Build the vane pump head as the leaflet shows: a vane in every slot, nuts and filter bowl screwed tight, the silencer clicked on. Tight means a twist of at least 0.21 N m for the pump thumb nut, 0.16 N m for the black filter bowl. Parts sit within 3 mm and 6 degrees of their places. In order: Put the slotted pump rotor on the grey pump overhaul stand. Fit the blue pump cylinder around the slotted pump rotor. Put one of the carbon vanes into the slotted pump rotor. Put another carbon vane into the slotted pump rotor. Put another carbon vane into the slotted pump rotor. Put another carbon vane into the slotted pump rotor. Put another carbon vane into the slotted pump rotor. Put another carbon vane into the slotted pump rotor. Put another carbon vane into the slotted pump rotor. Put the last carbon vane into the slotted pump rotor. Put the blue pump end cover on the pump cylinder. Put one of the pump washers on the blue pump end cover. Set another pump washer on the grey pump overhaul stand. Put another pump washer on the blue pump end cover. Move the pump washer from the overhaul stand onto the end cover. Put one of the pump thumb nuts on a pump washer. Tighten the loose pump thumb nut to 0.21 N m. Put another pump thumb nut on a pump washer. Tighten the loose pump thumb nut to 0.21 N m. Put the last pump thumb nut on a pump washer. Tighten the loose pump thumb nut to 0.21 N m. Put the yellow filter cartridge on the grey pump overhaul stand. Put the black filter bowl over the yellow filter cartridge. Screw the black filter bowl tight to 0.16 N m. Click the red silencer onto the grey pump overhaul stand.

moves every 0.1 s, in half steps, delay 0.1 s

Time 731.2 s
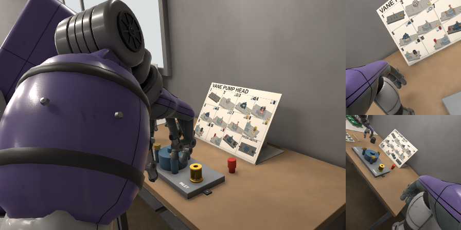C517 R494548342500600500559500581052t515513624i523580625m506581625r490540566e470553271 L478603543500600500428500431054t515488624i524419626m506419626r490460566e391555496

hold
B502501500
B510507500
B522515499
B534523498
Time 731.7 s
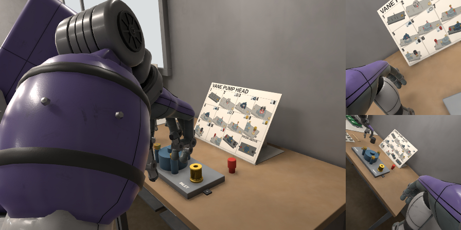C517 R494547344501600501559499581052t515513624i523580625m506581625r490540566e472553276 L479602544500600500428501431054t515488624i524419626m506419626r490460566e393555501

B543528498
B547531498
B545529498
B540526498
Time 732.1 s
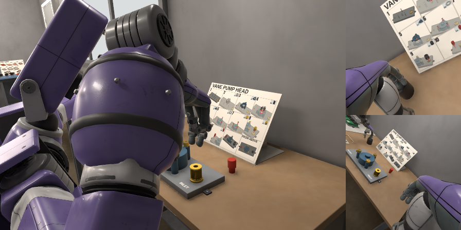C517 R505548364500600500559500581052t515513624i523580625m506581625r490540566e482553295 L490603564500600500427500431054t515488624i524419626m506419626r490460566e404555521

B529519499
B517512500
hold
hold
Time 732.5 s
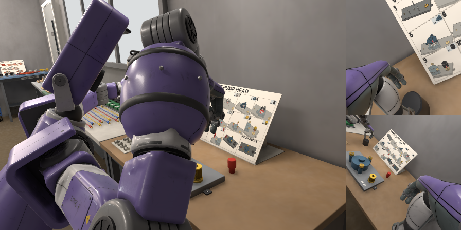C517 R511548376500600500559500580052t515513624i523580625m506581625r490540566e487552304 L497604576500600499427500432054t515488624i524419626m506419626r490460566e409555530

hold
hold
hold
hold
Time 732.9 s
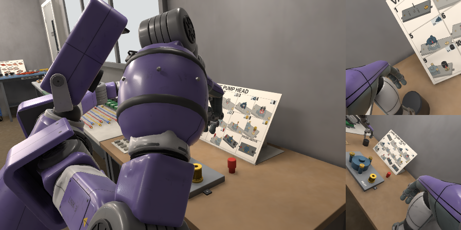C517 R511548374500600500559500580052t515513624i523580625m506581625r490540566e486553303 L497603574500600500427500432054t515488624i524419626m506419626r490460566e409555529

hold
L496526499t500502500i500498500m500498500
L493552497500498500500t500507500i500492500m500492500
L493558497t500511500i500488500m500488500
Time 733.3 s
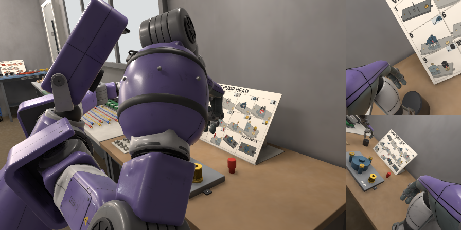C517 R511548374500600500559500580052t515513624i523580625m506581625r490540566e487553304 L496607574500600500427500431056t515489624i524418626m506418626r490460566e408557530

L496546499
L500526500t500506500
L500510500
hold
